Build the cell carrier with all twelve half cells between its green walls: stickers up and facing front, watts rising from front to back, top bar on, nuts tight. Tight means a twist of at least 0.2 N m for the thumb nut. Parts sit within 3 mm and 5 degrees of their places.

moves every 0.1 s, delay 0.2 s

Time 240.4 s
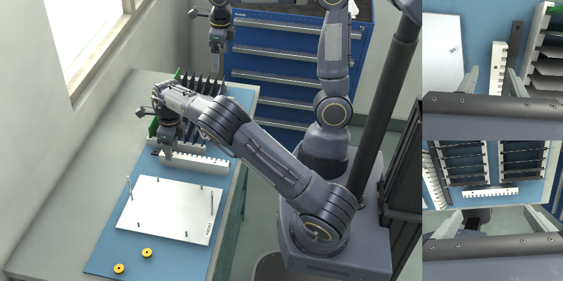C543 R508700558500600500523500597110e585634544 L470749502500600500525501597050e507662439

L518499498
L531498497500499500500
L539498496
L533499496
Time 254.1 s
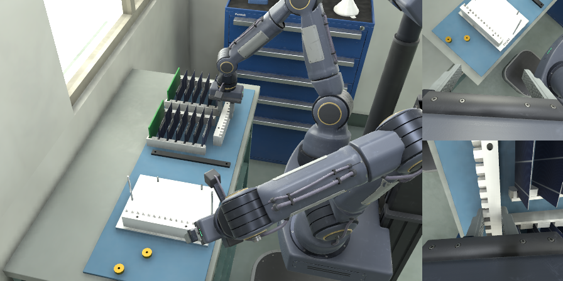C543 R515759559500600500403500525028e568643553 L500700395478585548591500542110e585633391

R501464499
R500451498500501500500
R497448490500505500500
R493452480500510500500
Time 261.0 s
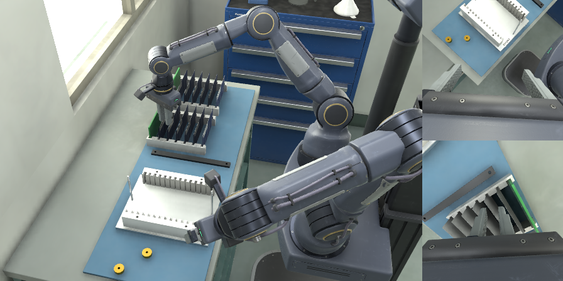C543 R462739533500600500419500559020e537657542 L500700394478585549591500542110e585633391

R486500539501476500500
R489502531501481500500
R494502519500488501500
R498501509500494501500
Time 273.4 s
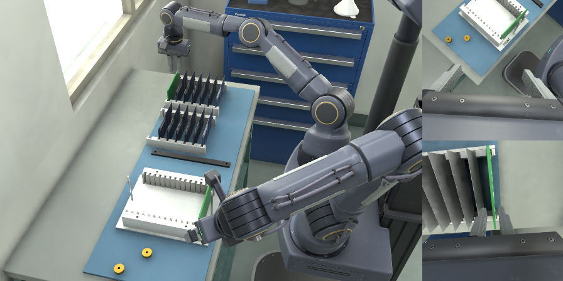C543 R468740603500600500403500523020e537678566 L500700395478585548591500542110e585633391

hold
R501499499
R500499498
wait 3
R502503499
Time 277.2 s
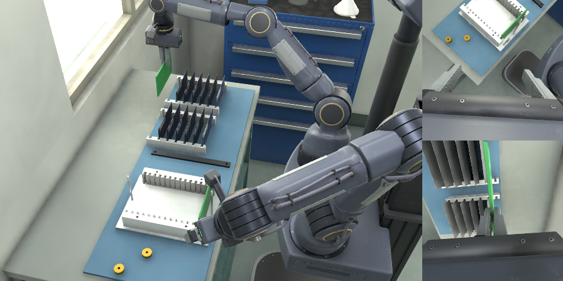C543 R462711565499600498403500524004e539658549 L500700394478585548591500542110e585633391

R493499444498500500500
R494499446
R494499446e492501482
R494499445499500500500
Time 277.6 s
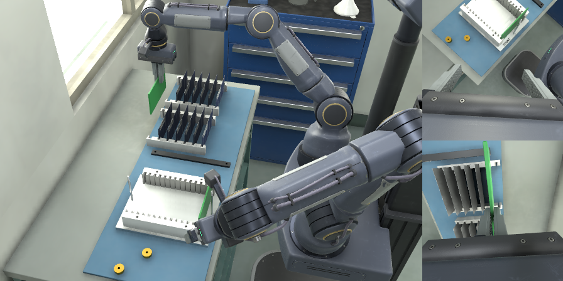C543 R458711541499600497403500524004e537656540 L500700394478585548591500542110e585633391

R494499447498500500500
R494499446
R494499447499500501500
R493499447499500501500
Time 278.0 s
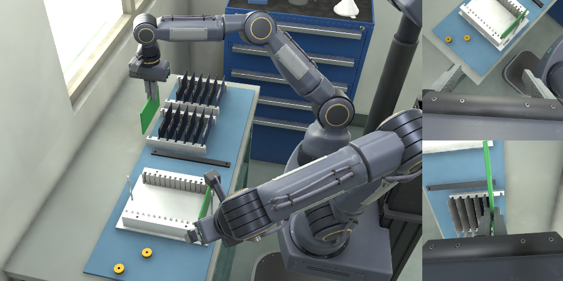C543 R455711517499600495403501524004e532657531 L500700394478585548591500542110e585633391

R493499447
R494499446499500500500
R494500447498500501500
R495508448
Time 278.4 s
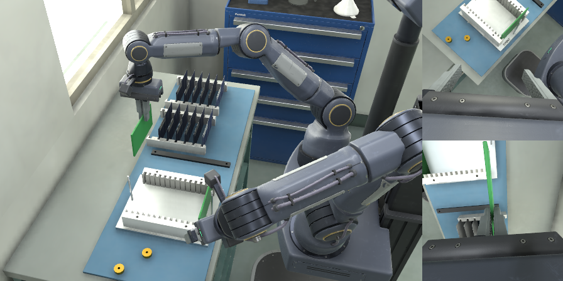C543 R451711494499600495403500524004e526662517 L500700394478585548591500542110e585633391

R495518454
R497532468
R498541481
R500535494499500500500
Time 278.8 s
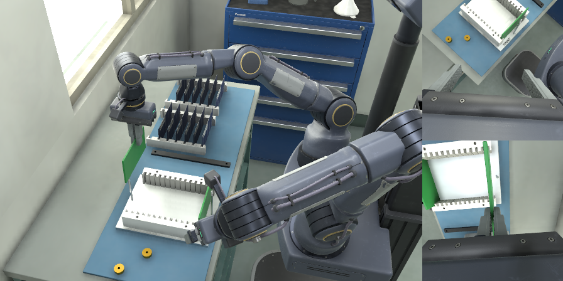C543 R448717472498600493403500524004e521670504 L500700394478585548591500542110e585633391

R501523500
R502510501
hold
hold
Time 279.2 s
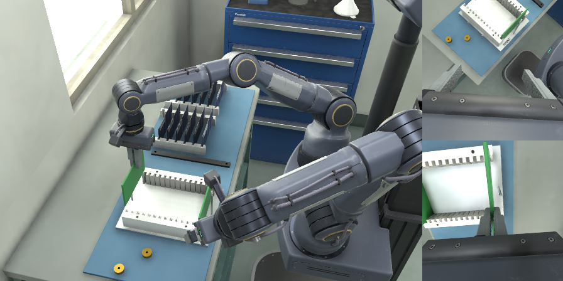C543 R447731469499600493403500524004e520671505 L500700394478585549591500542110e586633391

R501499501
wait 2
R502499502
hold
R502499502
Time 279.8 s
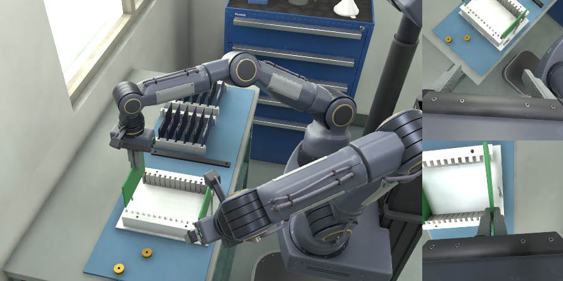C543 R447731469499600493403500524004e520671505 L500700394478585549591500542110e585633391

hold
R501499501
hold
R501501501
R501504502
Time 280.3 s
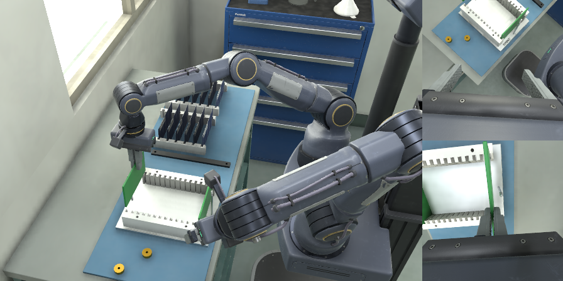C543 R447731470499600493403500524004e520671506 L500700394478585549591500542110e585633391

R501507502
R501507501
R501507501
R502506503
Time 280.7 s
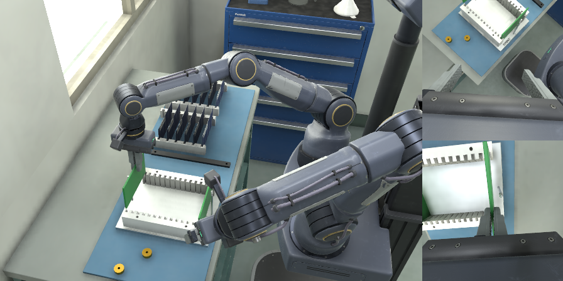C543 R447734470499600493403500524004e520672506 L500700394478585549591500542110e585633391

R502507503
R501508501502500500500
R501512499504500499500
R501516498506500499500
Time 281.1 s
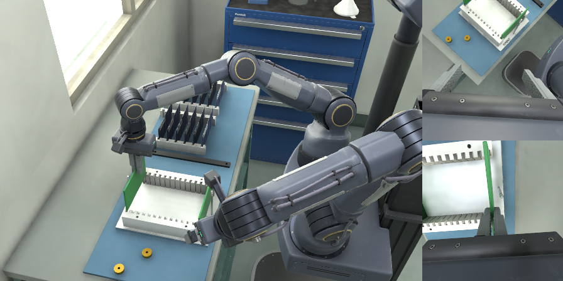C543 R447737470499600493403500524004e520672507 L500700394478585549591500542110e585633391

R500517498505500499500
R501515499
R501510500
R501504501500500501500
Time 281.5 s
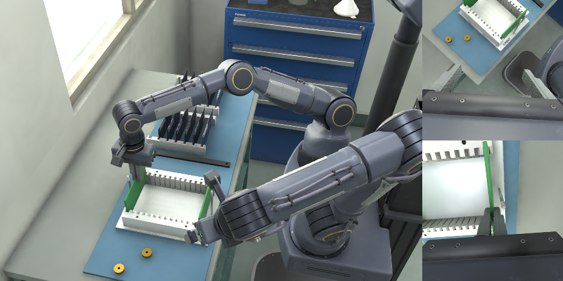C543 R447744469501600500403501524004e518677502 L500700394478585549591500542110e585633391

hold
hold
R501500501500500500510
R501500501500500500508
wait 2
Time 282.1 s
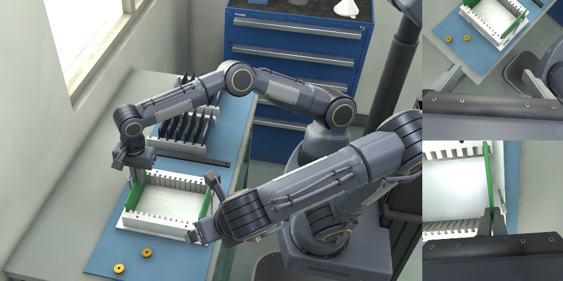C543 R447746469500600500403500524004e518677503 L500700394478585549591500542110e585633391

hold
hold
hold
hold
R502491500
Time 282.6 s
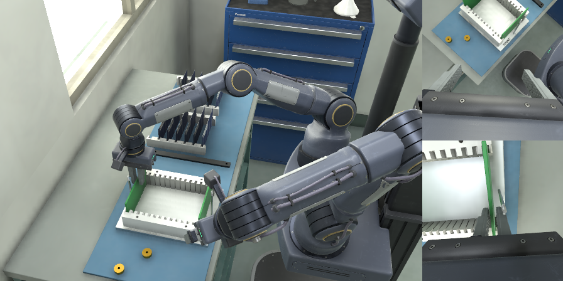C543 R447746469500600500403500524012e518677503 L500700394478585549591500542110e585633391

R502483501
R503477506
R505475514
R508477529
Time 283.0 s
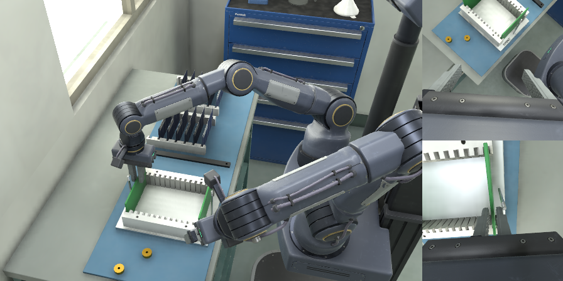C543 R447742470500600500403500524012e519675503 L500700394478585549591500542110e585633391

R512484542500500500508
R514490550
R515494551
R515497550
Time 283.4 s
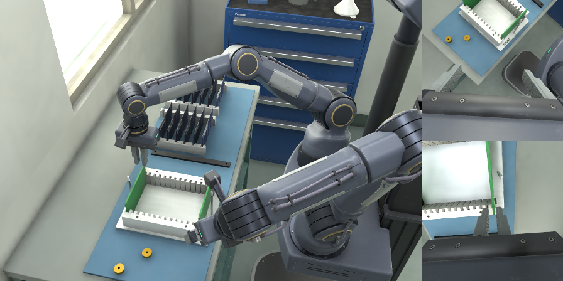C543 R451733483500600500403500524012e524664515 L500700394478585549591500542110e585633391

R515498551
R515498551
R515499550
R515500550
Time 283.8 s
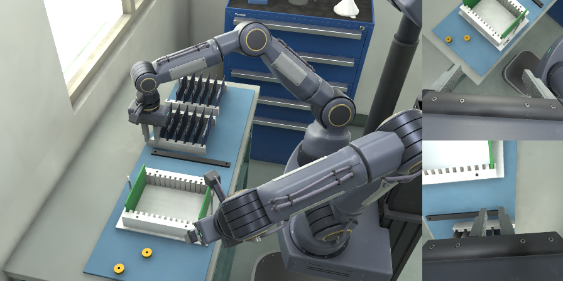C543 R457732505500600500403500524020e532657529 L500700394478585549591500542110e585633391

R515501550
R514502550
R514505550
R514510548
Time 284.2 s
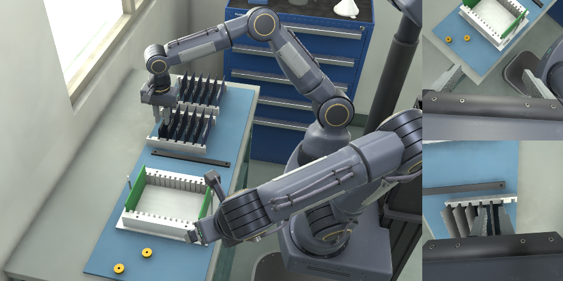C543 R464733526500600500403500524020e540654541 L500700394478585549591500542110e585633391

R514516544e509504523
R509524531
R505530516
R503527506
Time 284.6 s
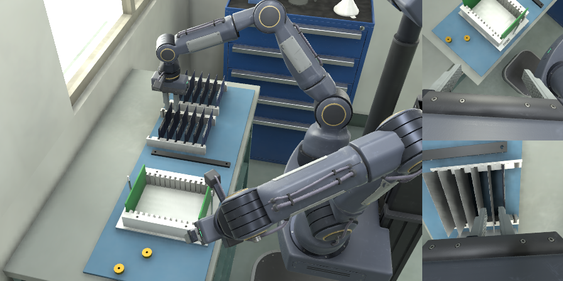C543 R470739546500600500403500524020e544655550 L500700394478585549591500542110e585633391

R502518501
R501509500
hold
hold
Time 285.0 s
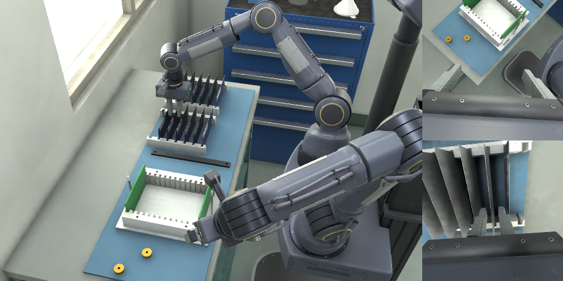C543 R470749548500600500403500524020e542658551 L500700394478585548591500542110e585633391

R501499500500500500480
hold
hold
hold
hold
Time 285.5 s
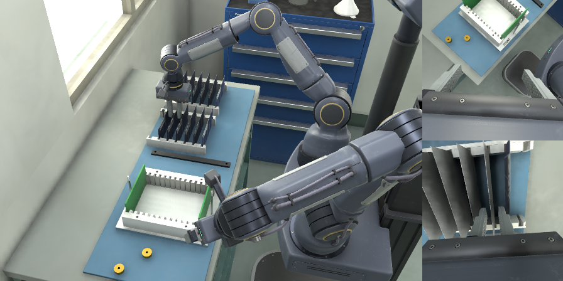C543 R470749549500600500403500524008e541658551 L500700394478585548591500542110e585633391

hold
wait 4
R501499499
hold
hold
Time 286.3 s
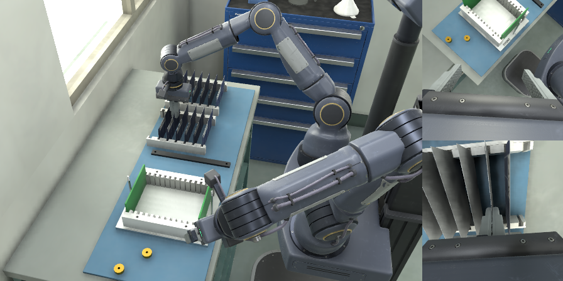C543 R470749549500600500403500524000e541658551 L500700394478585548591500542110e585633391

hold
R501491500
R501480500
R501465498
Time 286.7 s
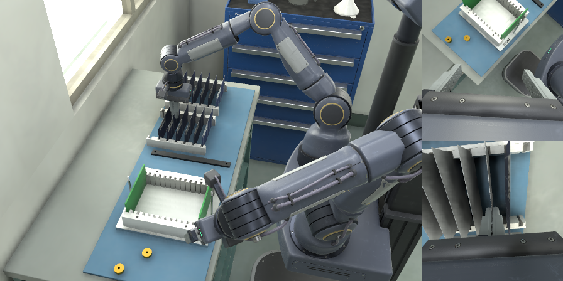C543 R470748548500600500403500524000e542657551 L500700394478585548591500542110e585633391

R502454495
R506454482
R510461469499500500500
R513476457
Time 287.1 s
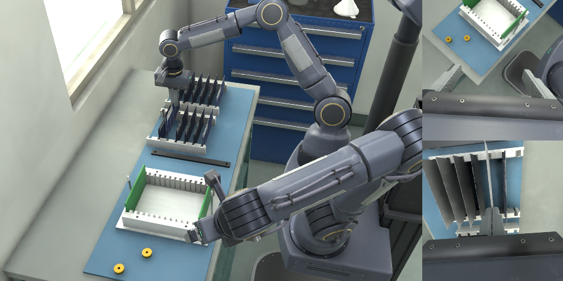C543 R471731545500600500403500524000e547651548 L500700395478585548591500542110e585633391

R515490450499500500500
R516498447498500500500
R516499447
R517500447499500500500
